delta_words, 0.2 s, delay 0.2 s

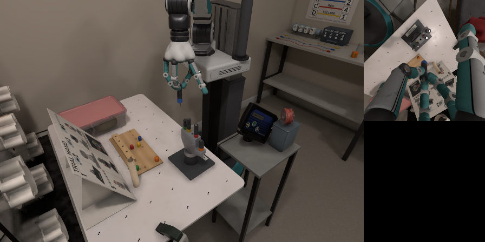R -20 365 695, -4 99 -15, -84 -11 -52, 11, tips 0 -13 145, 100 -33 140, 7 10 146, -9 12 146, -89 -29 145. Base. Camera 743, -2 60 80, 100 3 0

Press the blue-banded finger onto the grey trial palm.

R right 44 down 49 near 20 tipaway 9 ccw 6 tipright 2 close 2t500526480i500500500m485480482r515478482l500500500 B500500500
